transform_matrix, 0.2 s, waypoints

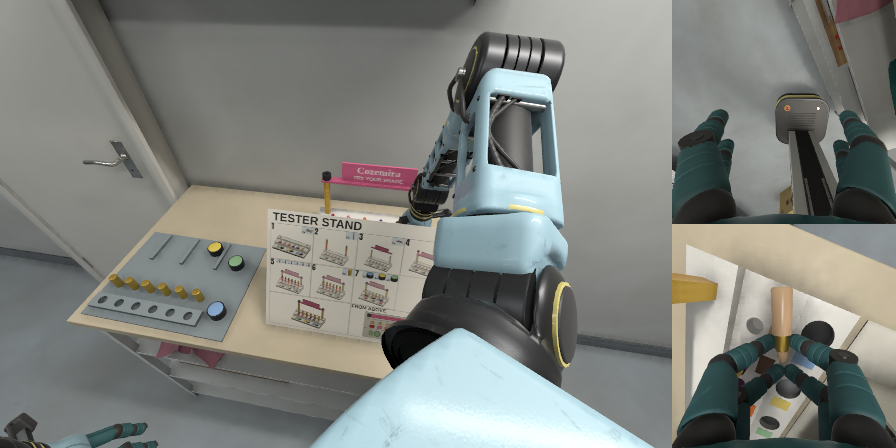R 274 -609 71, 10 -11 -99, -77 62 -15, 11, tips 19 -15 131, 19 12 131, -19 7 129, -19 -7 129. L 383 149 119, 0 0 -100, 0 -100 0, 112, tips 19 66 131, 19 -66 131, -19 -66 131, -19 66 131. Base. Head -50 45. Camera 105 -65 665, 45 -55 -70, -77 -64 0
right matrix: -0.625 -0.774 0.100 0.274 -0.780 0.616 -0.107 -0.609 0.021 -0.146 -0.989 0.071; gripper: 0.011; thumb: 0.019 -0.015 0.131; index: 0.019 0.012 0.131; middle: -0.019 0.007 0.129; ring: -0.019 -0.007 0.129
left matrix: 1.000 0.000 -0.002 0.383 0.000 -1.000 0.001 0.149 -0.002 -0.001 -1.000 0.119; gripper: 0.112; thumb: 0.019 0.066 0.131; index: 0.019 -0.066 0.131; middle: -0.019 -0.066 0.131; ring: -0.019 0.066 0.131
base: 0.000 0.000 0.000
head: -0.880 0.778

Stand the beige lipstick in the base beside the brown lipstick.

right matrix: -0.618 -0.779 0.107 0.274 -0.786 0.611 -0.097 -0.609 0.010 -0.144 -0.990 0.081; gripper: 0.000; thumb: 0.019 -0.011 0.130; index: 0.019 0.006 0.128; middle: -0.019 0.006 0.129; ring: -0.019 -0.006 0.129
left matrix: 1.000 0.000 -0.001 0.383 0.000 -1.000 0.000 0.149 -0.001 0.000 -1.000 0.119
head: -0.892 0.779
